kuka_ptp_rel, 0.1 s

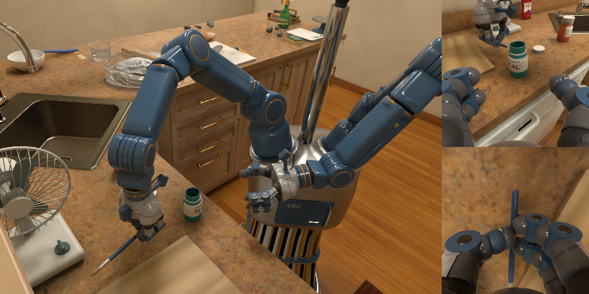R joints 51 31 34 83 -39 68 -67, 458 -465 49, 0 0 -100, 53 85 0, 0, tips 0 -11 107, 15 7 111, -15 8 111. L joints -24 41 8 130 -52 -49 91, 349 -218 101, 17 -96 -21, -98 -17 0, 74, tips 0 49 116, 15 -47 118, -15 -47 117. Torso joints 130. Camera 921 -297 641, -80 0 -60, -5 100 6

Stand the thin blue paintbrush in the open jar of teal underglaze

R: PTP_REL {A1 -0.13, A2 -0.11, A3 0.06, A4 -0.45, A5 0.15, A6 0.51, A7 -0.17}
L: GRIP(74.3)
